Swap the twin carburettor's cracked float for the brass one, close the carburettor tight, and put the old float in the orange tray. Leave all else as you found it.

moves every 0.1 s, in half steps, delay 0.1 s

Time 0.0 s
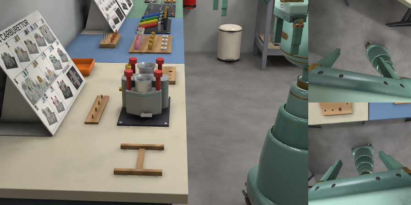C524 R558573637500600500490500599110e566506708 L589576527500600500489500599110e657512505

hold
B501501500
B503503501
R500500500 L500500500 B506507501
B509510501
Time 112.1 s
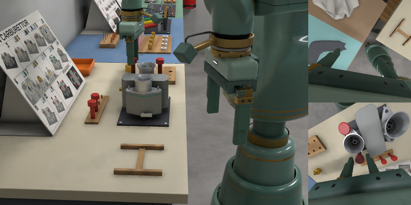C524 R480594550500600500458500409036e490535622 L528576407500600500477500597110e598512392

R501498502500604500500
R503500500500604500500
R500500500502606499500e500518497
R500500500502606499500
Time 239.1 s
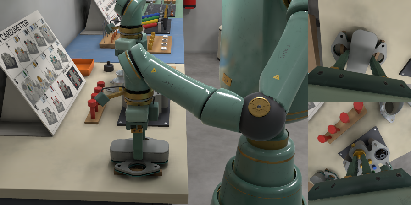C524 R481604536501600500543500590013e483529606 L488622463500600500506500600060e547580423

R500516500
R500514500
R502512499
R502508499
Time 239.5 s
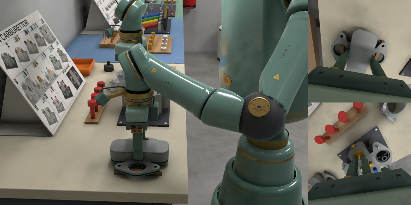C524 R480607536501600500543500590013e483531605 L488622463500600500506500600060e547580423

hold
R500500500
hold
hold
R501504502
R501506502
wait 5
R501502502
R501498502500500500515
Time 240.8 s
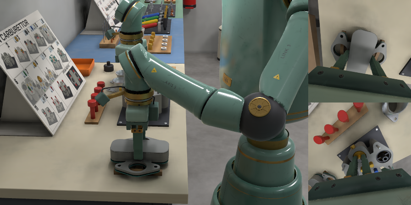C524 R480608536500600500543500590013e483531605 L488622463500600500506500600060e547580423

R501498502500500500511
hold
R503498500
hold
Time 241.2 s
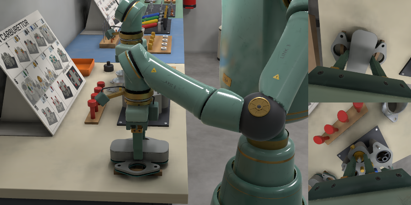C524 R481607536500600500543500590024e483531605 L488622463500600500506500600060e547580423

R500492500
R500486500
R501480502500500500505
R501474502500500500504
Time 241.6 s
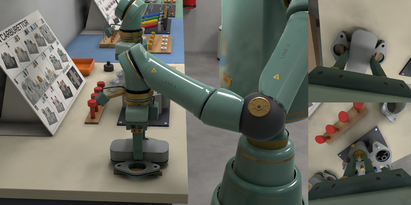C524 R480605536500600500543500590026e483530606 L488622463500600500506500600060e547580423

R500468500
R500464500
R501466502
R498470501
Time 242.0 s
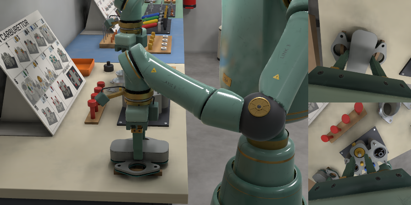C524 R480597536500600499543500590028e483525607 L488622463500600500506500600060e547580423

R500478500
R502484499502500499505
R503492500
hold
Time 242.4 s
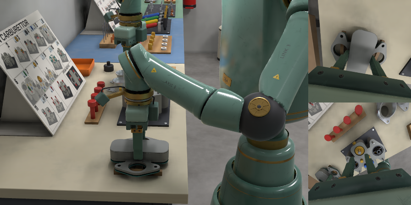C524 R480594536501600500543500590033e483523606 L488622463500600500506500600060e547580423

R501498502500500500497
hold
R500500500
hold
hold
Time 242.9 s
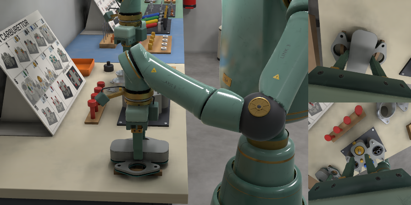C524 R480594536501600500543500590030e483523606 L488622463500600500506500600060e547580423

hold
R499498516498508501504 L502488499
R496498535500516500511 L502478499
R491498554500524500500 L500466500
R487500567500532500507 L501456502
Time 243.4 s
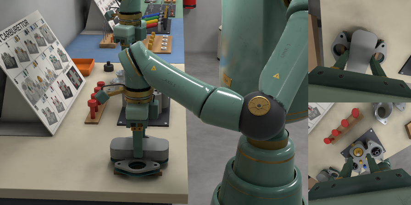C524 R480594541501600500551500586041e485523613 L488619463500600500506500600060e546577421

R487500572500534500500 L499444506
R487500572500534500506 L500436510
R488500571501536502500 L501440514e474460492
R488500571503536500505 L501448522
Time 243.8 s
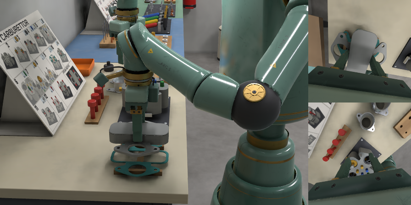C524 R476594557500600499571500570054e492524628 L488607464500600499506501600060e541569418

R489502568502536499500 L500452537
R488506564500536500506 L500456550
R487514562500536500500 L501460562
R484522559500536500505 L502466566e458476531
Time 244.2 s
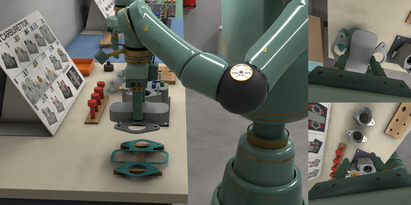C524 R474595571500600499588500548065e501526638 L488597473500600499506501600060e533561421

R485528556501536502500 L502478566
R486530555501536502500 L499488563
R489536553500536500500 L500494560
R489538553500534500500 L501496562e472502543
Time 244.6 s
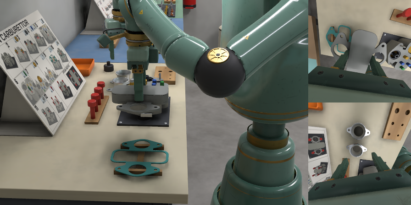C524 R471602583500600499597500522070e507529645 L488593487500600499506501600060e525558429

R489542556500532500500 L502498563
R489548556500532500505 L501498564
R494554542501524502500 L502498566
R498558524501514502497 L502498566
